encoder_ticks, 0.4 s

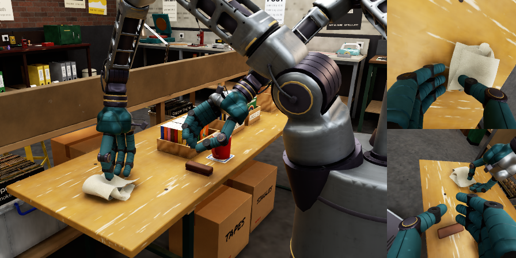R joints -7 56 28 117 39 13 -48, 418 375 146, -21 74 -64, 84 47 26, 25, tips 0 -28 232, 37 25 235, 0 25 234, -37 25 235. L joints 39 33 -3 99 -36 45 -37, 462 673 37, -19 9 -98, -90 38 21, 36, tips 0 34 232, 37 -30 235, 0 -30 235, -37 -30 234. Torso joints 42. Camera -665 612 580, 92 -19 -33, -20 -98 1
1963,2684,2369,3379,2490,2194,1506,25,0,-28,232,37,25,235,0,25,234,-37,25,235,2492,2427,2016,3172,1642,2562,1625,36,0,34,232,37,-30,235,0,-30,235,-37,-30,234,42

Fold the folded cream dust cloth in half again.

1963,2684,2369,3379,2490,2193,1506,25,0,-28,232,37,26,235,0,26,234,-37,24,235,2483,2432,2007,3170,1632,2573,1635,23,0,28,232,37,-22,235,0,-22,235,-37,-22,234,42
